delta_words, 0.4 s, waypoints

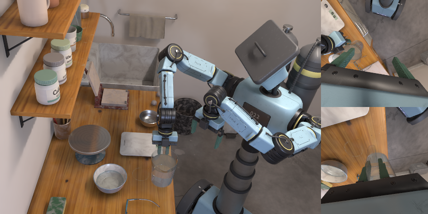R 125 1114 1065, 1 97 -24, 100 0 4, 22. L 277 911 991, 0 100 0, 73 0 -69, 110. Camera 1241, 6 61 79, 99 -10 0

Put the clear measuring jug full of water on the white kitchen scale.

R left 66 up 3 away 134 tipnear 2 close 21 L right 1
